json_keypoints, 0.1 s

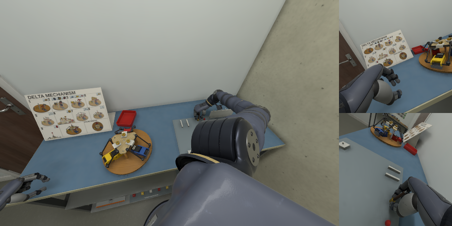R 238 -654 26, -7 9 -99, 83 56 0, 2, tips 15 34 124, 17 58 125, 6 44 66, -10 40 59, -20 38 54. L 611 144 101, -1 -47 -88, -68 65 -34, 16, tips 15 -31 124, 24 -62 125, 6 -63 125, -10 -40 66, -21 -39 59. Base. Head -55 46. Camera 96 -67 666, 40 -57 -72, -82 -57 0
{"right": {"points": [246.2, -664.4, 144.8, 229.3, -659.7, 25.6, 247.3, -647.6, 25.5], "thumb": [15.1, 33.8, 123.9], "index": [16.7, 57.6, 125.3], "middle": [6.4, 43.6, 66.0], "ring": [-9.8, 40.5, 58.5], "little": [-20.4, 38.0, 54.3]}, "left": {"points": [612.2, 200.4, 207.0, 599.1, 155.9, 94.9, 623.7, 132.5, 107.2], "thumb": [15.2, -31.4, 124.2], "index": [23.7, -62.4, 125.2], "middle": [6.0, -62.7, 125.5], "ring": [-9.9, -40.4, 66.1], "little": [-21.5, -39.1, 59.3]}, "base": [0.0, 0.0, 0.000], "head": [-0.968, 0.798]}

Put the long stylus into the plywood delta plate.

{"right": {"points": [246.3, -664.5, 151.6, 229.9, -659.5, 32.4, 246.9, -648.1, 32.3], "thumb": [16.0, 44.6, 120.4], "index": [17.9, 47.4, 121.4], "middle": [6.3, 43.6, 66.6], "ring": [-10.1, 41.0, 58.4], "little": [-19.8, 37.9, 54.7]}, "left": {"points": [612.2, 200.6, 206.9, 598.9, 156.3, 94.7, 624.0, 132.5, 107.2], "thumb": [15.1, -30.9, 124.5], "index": [23.7, -63.1, 124.9], "ring": [-10.1, -40.4, 65.7], "little": [-21.2, -39.2, 59.2]}, "base": [0.1, 0.0, 0.000]}
